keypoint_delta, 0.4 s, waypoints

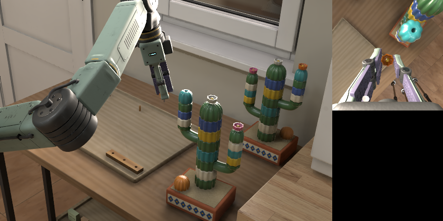R 8 563 1071, 25 97 1, 3 0 -100, 23. Base. Camera 860, 1 50 86, 100 -3 0

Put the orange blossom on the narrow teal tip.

R547436468500501495501500504
